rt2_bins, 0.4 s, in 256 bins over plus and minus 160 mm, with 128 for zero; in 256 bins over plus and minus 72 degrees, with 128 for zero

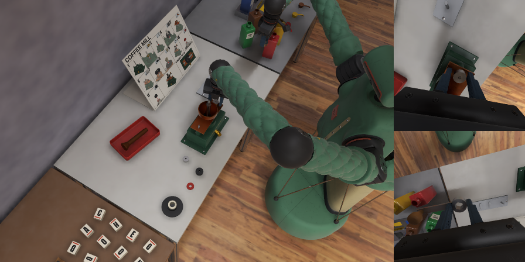R 509 -303 241, 0 0 -100, 38 93 0, 33. L 688 1 140, 0 0 -100, -99 12 0, 36. Camera 691 897 1384, 4 -51 -86, -99 -15 4

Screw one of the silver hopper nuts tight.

0 128 128 128 128 128 128 254 127 128 128 128 128 174 171
